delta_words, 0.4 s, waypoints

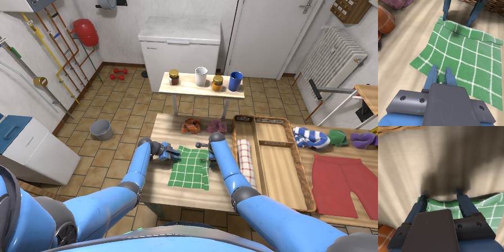R 134 904 411, -1 100 0, -5 0 -100, 75. L -66 899 428, 71 70 6, 7 1 -100, 22. Base. Head 6 54. Camera 918, 0 81 59, 100 0 0

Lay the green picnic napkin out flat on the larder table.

R right 4 down 1 tipaway 0 L down 2 near 1 tipaway 0 open 1 B500500500
